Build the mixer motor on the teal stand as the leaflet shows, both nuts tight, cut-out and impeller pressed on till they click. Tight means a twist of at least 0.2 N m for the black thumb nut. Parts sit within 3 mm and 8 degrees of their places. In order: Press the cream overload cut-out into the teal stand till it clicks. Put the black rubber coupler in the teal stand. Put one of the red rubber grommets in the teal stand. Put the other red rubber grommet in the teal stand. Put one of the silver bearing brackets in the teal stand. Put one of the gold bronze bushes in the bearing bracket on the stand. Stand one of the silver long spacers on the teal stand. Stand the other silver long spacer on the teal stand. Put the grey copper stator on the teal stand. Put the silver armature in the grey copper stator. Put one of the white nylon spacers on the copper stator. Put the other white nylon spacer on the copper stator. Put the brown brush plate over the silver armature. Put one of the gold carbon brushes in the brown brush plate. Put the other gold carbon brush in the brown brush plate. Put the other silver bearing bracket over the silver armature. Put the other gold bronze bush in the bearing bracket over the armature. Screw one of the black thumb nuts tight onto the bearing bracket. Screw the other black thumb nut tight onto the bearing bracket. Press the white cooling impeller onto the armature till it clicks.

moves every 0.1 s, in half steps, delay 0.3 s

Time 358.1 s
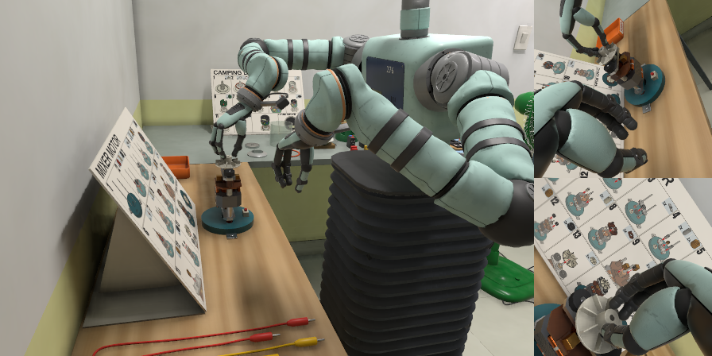C521 R480569462498600500411498454015t513526604i520554605m505552605e492520547 L513567412500600500565500424020t513477604i521444606m506444606e586556367

hold
Rt500499501
hold
Ri500501500m500501500
Rt500497500i500502500m500504500
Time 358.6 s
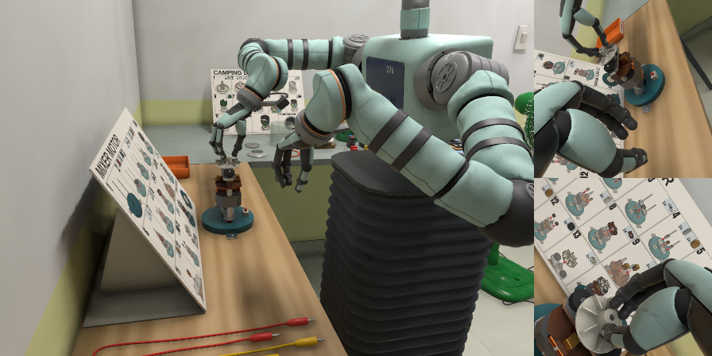C521 R480569462498600500411498454015t513526604i520554605m506552605e492520547 L513567412500600500565500424020t513477604i521444606m506444606e586556367

Rt500495500i500503500m500506500
Rm500505501
Ri500502500
R502496502
R502488502e500488498
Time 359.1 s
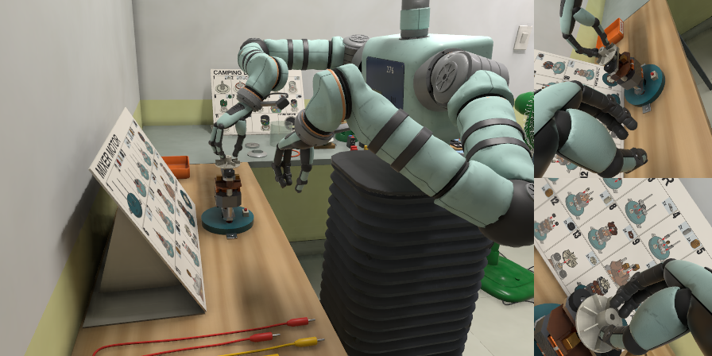C521 R480569462498600500411498454020t513523604i520556605m506556605e492520547 L513567412500600500565500424020t513477604i521444606m506444606e586556367

R502478502
R502472502
R503472503
R502480502
R502492502
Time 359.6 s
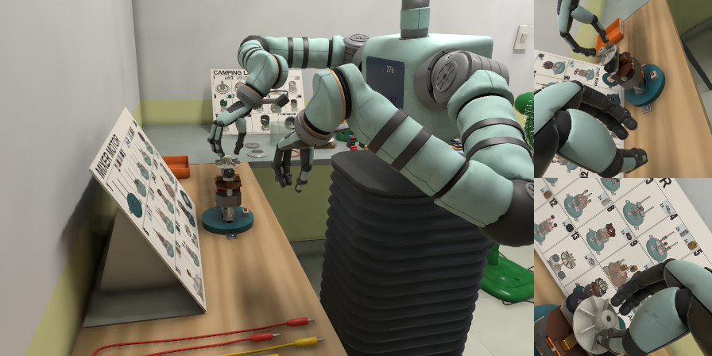C521 R480567462498600500411498454025t513521604i520558605m506558606e492517547 L513566412500600500565500424020t513477604i521444606m506444606e586556367

hold
hold
R503498513500496500500
R506498528500490500500
R509498551500480500500
